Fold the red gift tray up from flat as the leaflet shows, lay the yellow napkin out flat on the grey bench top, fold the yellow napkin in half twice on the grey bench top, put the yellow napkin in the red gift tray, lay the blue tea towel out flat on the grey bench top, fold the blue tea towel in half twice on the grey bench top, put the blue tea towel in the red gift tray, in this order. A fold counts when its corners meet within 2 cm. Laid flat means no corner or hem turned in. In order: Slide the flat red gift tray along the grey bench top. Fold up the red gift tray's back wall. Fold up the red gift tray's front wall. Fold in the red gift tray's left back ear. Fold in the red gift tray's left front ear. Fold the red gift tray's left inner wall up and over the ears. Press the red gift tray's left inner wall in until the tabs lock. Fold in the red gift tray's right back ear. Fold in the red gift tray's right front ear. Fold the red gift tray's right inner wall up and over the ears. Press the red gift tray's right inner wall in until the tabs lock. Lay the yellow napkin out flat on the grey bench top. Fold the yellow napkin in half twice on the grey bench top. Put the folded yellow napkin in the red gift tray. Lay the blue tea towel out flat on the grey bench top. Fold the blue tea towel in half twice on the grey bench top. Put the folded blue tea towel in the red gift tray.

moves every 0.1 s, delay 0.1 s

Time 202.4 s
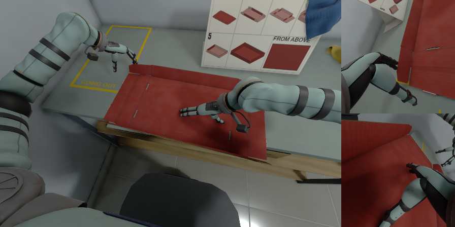C563 R528616299501600502403501524081t513468588i522622580m499627588e614557263 L450597358495600497415494447081t513510603i517411604m507422606e393566288 E512548

L501484501i500499500m498490499
L502486500m497489499
L501490499m497492499
L501493499
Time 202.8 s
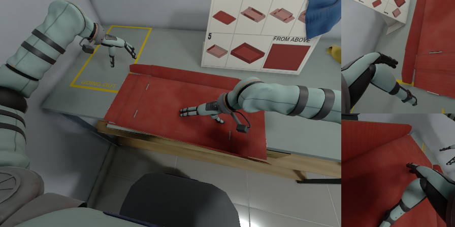C563 R528616299501600502403501524081t512468588i522622580m499627588e614557263 L451591358495600497415494447081t513510603i517411604m505413606e393563289 E512548

hold
Lm500499500
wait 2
L504499500500498501500
L511498499499495501500
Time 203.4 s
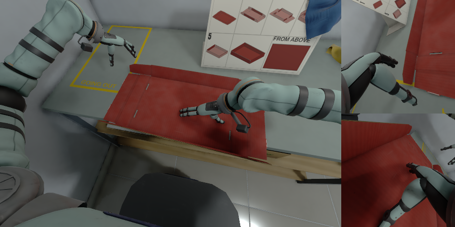C563 R528616299501600502403501524081t512468588i522622580m499627588e614557263 L451590358495600497416494447081t513510603i517410604m504411605e394562290 E512548

L519498498498493501500
L526498497498490502500
L530498497498488503500e516501513
L532498497497488503500
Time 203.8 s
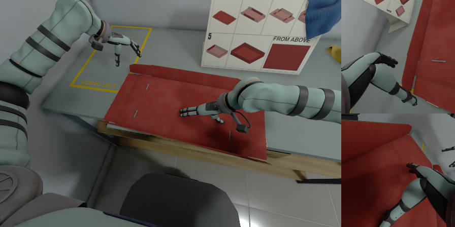C563 R528616299501600502403501524081t512468588i522622580m499627588e614557263 L460590357492599493423490436081t513510603i517410604m504411605e398561294 E512548

L533499497497488502500
L532499497498488502500
L530499497498488503500
L529502496497487503500
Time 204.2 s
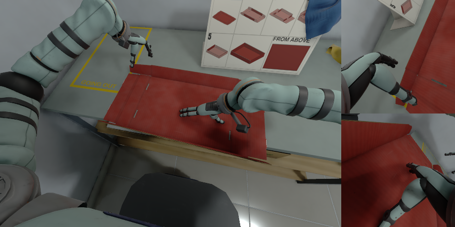C563 R528616299501600502403501524081t513468588i522622580m500627588e614557263 L474590356490599487437484424081t513510603i517410604m504411605e407560300 E512548

L527508495496487502500
L524514493496487502500
L520518491496487502500
L516519490496489502500
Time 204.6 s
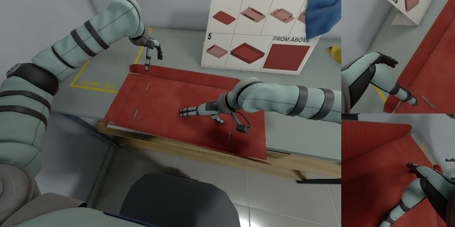C563 R528616299501600502403501524081t513468588i522622580m500627588e614557263 L484594353489597480452478415081t513510603i517410604m504411605e414560304 E512548

L510517489497493501500
L503513488
L499507491
L499502496i501501501
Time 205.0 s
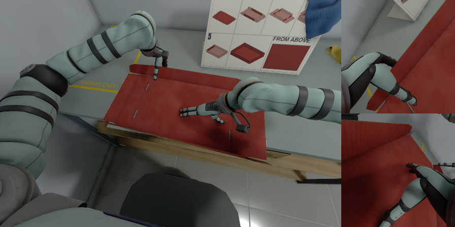C563 R528616299501600502403501524081t513468588i522622580m500627588e614557263 L488601349490596475463474411081t513510603i517410604m504411605e417562304 E512548

hold
Li501503501
hold
hold
